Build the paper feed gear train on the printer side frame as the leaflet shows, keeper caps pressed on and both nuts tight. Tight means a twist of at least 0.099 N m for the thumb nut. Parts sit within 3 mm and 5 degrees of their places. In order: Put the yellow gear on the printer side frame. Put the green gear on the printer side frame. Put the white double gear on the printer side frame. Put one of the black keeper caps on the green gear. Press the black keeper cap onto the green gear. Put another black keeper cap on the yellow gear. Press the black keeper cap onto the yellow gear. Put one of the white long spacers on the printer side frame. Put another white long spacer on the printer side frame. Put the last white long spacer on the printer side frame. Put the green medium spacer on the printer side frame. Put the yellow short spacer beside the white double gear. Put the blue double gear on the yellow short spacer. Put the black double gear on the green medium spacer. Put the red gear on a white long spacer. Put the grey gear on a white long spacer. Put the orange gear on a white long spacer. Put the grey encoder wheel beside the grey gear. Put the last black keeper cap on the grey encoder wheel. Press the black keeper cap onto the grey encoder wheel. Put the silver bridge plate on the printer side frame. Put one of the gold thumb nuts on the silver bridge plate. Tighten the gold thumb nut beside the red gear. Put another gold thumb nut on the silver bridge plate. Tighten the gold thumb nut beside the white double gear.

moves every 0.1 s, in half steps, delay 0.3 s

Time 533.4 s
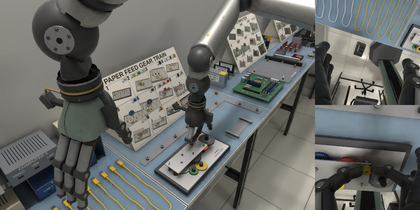C533 R524639406500600500567500574011t500483629i523587640m500512630r477589640e564529455 L469573319500600500549500587126t500576645i523426647m500426647r477426647e520475265

hold
hold
Rt500502499m500497499
Rt500501500m500499500
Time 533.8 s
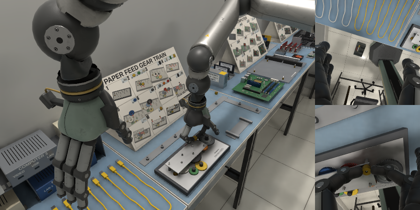C533 R524639406500600500582500557011t500483629i523587640m500512630r477589640e565530455 L469573319500600500549500587126t500576645i523426647m500426647r477426647e520475265

Rt500499500m500501500
hold
Rt500499500m500501500
Rt500499500m500501500
Rt500496500m500504500
Rt500495500
hold
Rt500499500i500508495m500502500r500506495
R502500500500496502500t500501500i500511493m500502500r500510493
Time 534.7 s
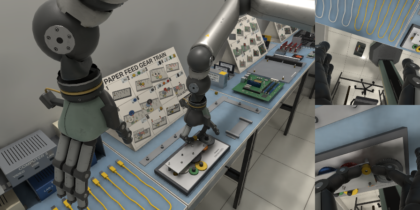C533 R524639406500600500582500557015t500481629i523587640m500514631r477589640e564530455 L469573319500600500549500587126t500576645i523426647m500426647r477426647e520475265

R502500500500478502500t500502500i500512492r500511492e496490492
R502498502500458500500i500509493r500508493
R500496500500432500500
R502498502500414500500i500503497r500502498
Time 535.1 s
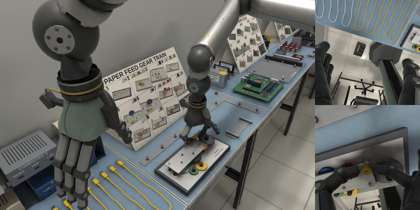C533 R524639406500600500582500558022t500478629i523593637m500517631r477593637e565530455 L469573319500600500549500587126t500576645i523426647m500426647r477426647e520475265

R500498500500406500500r500504496
R502500500500406500500i500502498r500504496
R500498500500406500500i500504497
R502498500500406500500e493474482
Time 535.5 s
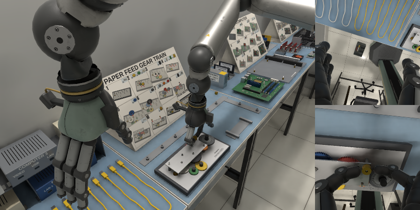C533 R524639406500600500547500588021t500480629i523601631m500518631r477598633e564527453 L469573319500600500549500587126t500576645i523426647m500426647r477426647e520475265

R502498500500406500500i500503498
R500498500500412500500
R500498498500428500500r500504496
R502500500500450500500
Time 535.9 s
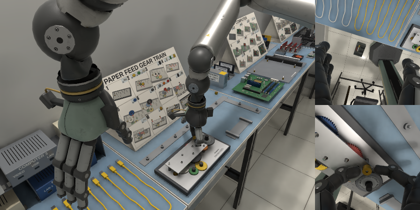C533 R524639406500600500478500598021t500480629i523602630m500519631r477598633e562522450 L469573319500600500549500587126t500576645i523426647m500426647r477426647e520475265

R502498500498472500500
R502498502
Rr500504496
hold
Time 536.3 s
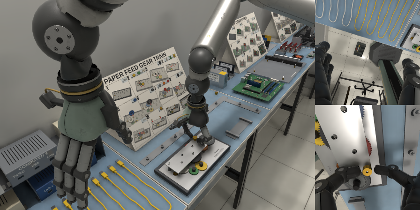C533 R523639405500600500431500573021t500480629i523602630m500519631r477598633e561518447 L469573319500600500549500587126t500576645i523426647m500426647r477426647e520475265

Rt500502500m500498500r500505495
Rt500505500m500495500
hold
Rt500504500m500495500
R502498502t500499500m500495500
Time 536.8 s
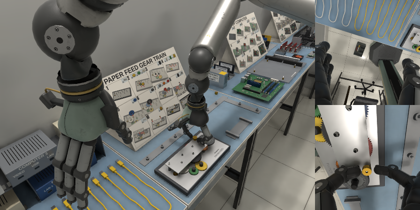C533 R523639405500600500429500570018t500481629i523602630m500517631r477598633e561518448 L469573319500600500549500587126t500576645i523426647m500426647r477426647e520475265

Rm500498500
Rt500501498i500500499m500497498r500504497
Rt500503498i500497503m500497497r500501499
Rt500504498i500495504m500496498r500498501
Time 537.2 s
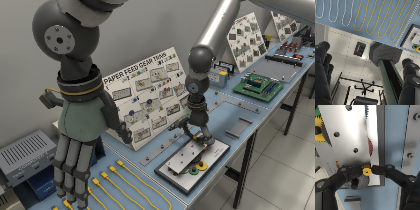C533 R523639405500600500429500570013t500483630i523602630m500513631r477598633e561518448 L469573319500600500549500587126t500576645i523426647m500426647r477426647e520475265

Ri500496503r500496503
Ri500496503r500494505
Ri500495504r500493505
R502498500500504502500t500503499i500494504r500494504
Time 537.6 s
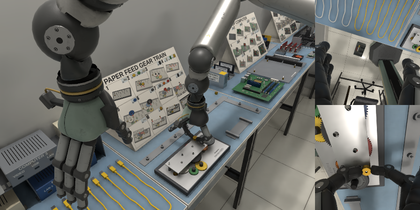C533 R523639406500600500429500570012t500483629i523597634m500512630r477597633e561518448 L469573319500600500549500587126t500576645i523426647m500426647r477426647e520475265

R502498502500522502500i500496503r500498501
R502498502500544500500i500499500r500498501
R504500502500568500500i500499501r500497502
R504500502500584500500
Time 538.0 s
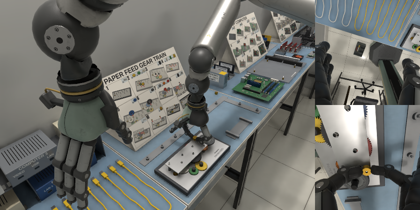C533 R523639405500600500431500572011t500483629i523591638m500512631r477590639e561518448 L469573319500600500549500587126t500576645i523426647m500426647r477426647e520475265

R504498502500594500500e505520512
R504498502500594500500i500502499r500498501e503518510
R504498500500594500500e505522512
R504498502500596500500e505524512
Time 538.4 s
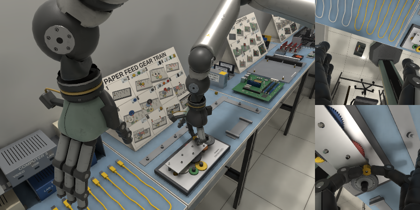C533 R523639406500600500486500599011t500483629i523591639m500512631r477588640e563522451 L469573319500600500549500587126t500576645i523426647m500426647r477426647e520475265

R504498500500594500500e505524512
R504498500500588500500e503520510
R504500500500570500500
R504500500500550500500
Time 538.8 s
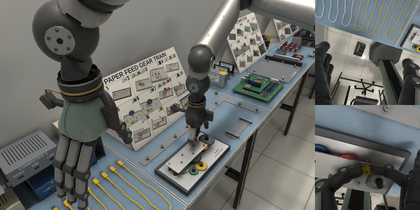C533 R524639406500600500547500589011t500483629i523591638m500512631r477586641e564526453 L469573319500600500549500587126t500576645i523426647m500426647r477426647e521476265

R504500500500526500500
R502498502
hold
R502498502500500502500
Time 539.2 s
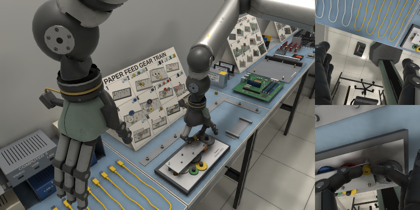C533 R524639406500600500582500558011t500483629i523591638m500512631r477586641e564530455 L469573319500600500549500587126t500576645i523426647m500426647r477426647e520475265

hold
hold
Rt500502499m500497498
Rt500501500i500501500m500499500
Rt500499500m500501500
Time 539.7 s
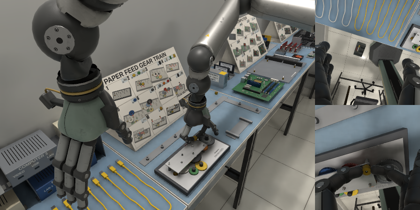C533 R524639406500600500582500557011t500483629i523591638m500512631r477586641e564530455 L469573319500600500549500587126t500576645i523426647m500426647r477426647e520475265

hold
Rt500499500i500500501m500501500
Rt500499500m500501500
Rt500496500m500504500
Rt500495500i500499500
hold
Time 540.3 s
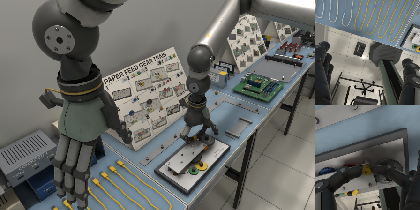C533 R524639406500600500582500557014t500482629i523592638m500513631r477586641e564530455 L469573319500600500549500587126t500576645i523426647m500426647r477426647e520475265

Rt500499500i500506496m500503500r500508495
Rt500501500i500509493r500512492
Rt500502500i500509494r500513491
R504498500500496500500i500511491r500509493
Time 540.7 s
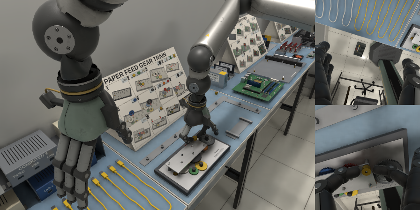C533 R524639406500600500582500557021t500478629i523588641m500517631r477586641e565530455 L469573319500600500549500587126t500576645i523426647m500426647r477426647e520475265

R502500500500480500500r500505495
R502500500500458500500i500506495
R502498500500432500500i500504497r500504497
R502498500500414500500r500502498
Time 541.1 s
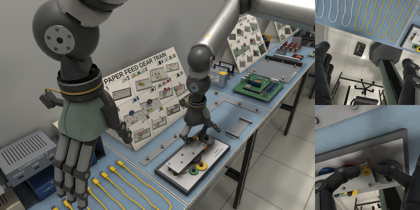C533 R524639406500600500582500558022t500479629i523595635m500519631r477600632e565530455 L469573319500600500549500587126t500576645i523426647m500426647r477426647e520475265

R500500500500406500500r500504496e493476484
R500500500500408500500i500501499
R502498500500406500500
R502498500500406500500
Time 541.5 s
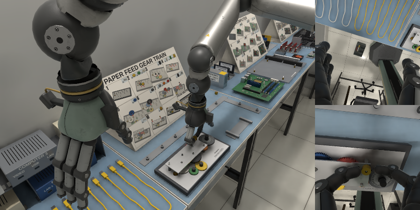C533 R524639406500600500539500592021t500480629i523601630m500519631r477601631e563526453 L469573319500600500549500587126t500576645i523426647m500426647r477426647e520475265

R502498502500406500500i500502498
R502498500500412500500
R502498500500428500500e493480484
R502498500500450500500
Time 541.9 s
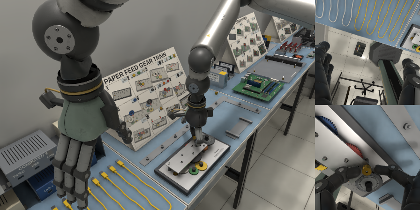C533 R523639406500600500478500598021t500480629i523601631m500519631r477602629e562522450 L469573319500600500549500587126t500576645i523426647m500426647r477426647e521476265

R500498500500474500500
hold
hold
Ri500502498m500499500
